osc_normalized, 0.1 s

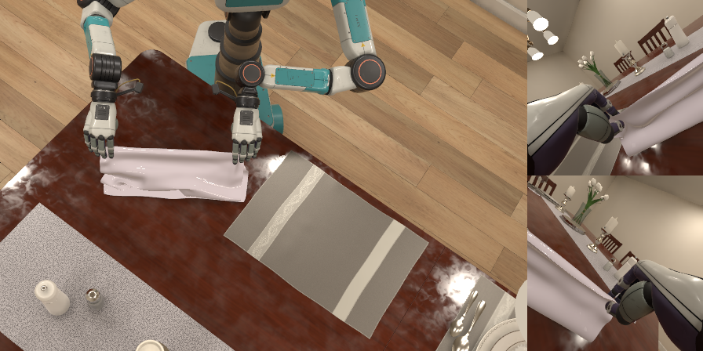R 470 -444 95, 45 -8 -89, 88 -15 45, 0, tips 14 36 122, 21 51 120, 3 49 124, -13 48 120, -28 50 106. L 519 -110 99, 44 -8 -89, -88 16 -45, 0, tips 18 -46 121, 21 -61 122, 4 -50 124, -12 -49 119, -28 -52 107. Camera 1192 -332 1557, -38 18 -91, 17 98 12

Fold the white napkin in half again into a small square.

[-0.053, 0.018, -0.052, -0.006, -0.044, 0.002, 1.00, 0.000, 0.000, 0.000, 0.000, 0.000, 0.000, 0.000, 0.000, 0.000, 0.000, 0.000, 0.000, 0.000, 0.000, 0.000, -0.068, 0.017, -0.055, -0.002, -0.035, 0.015, 1.00, 0.000, 0.000, 0.000, 0.000, 0.000, 0.000, 0.000, 0.000, 0.000, 0.000, 0.000, 0.000, 0.000, 0.000, 0.000]
